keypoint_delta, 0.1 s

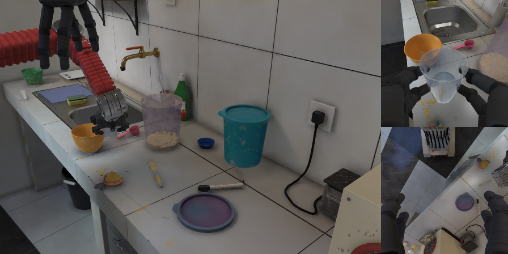R -230 150 665, 0 100 0, 12 0 99, 126, tips 18 -74 147, 18 74 147, -18 74 147, -18 -74 147. L -277 497 1078, -24 64 73, 95 -1 32, 47, tips 19 30 146, 18 -33 147, -18 -31 146, -18 29 146. Camera 654, 0 42 91, 100 -1 0

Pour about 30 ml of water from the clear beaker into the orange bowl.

R499500500501500500501500500 L480495514477512485508512487t500485496i500522494m500522494r500480494
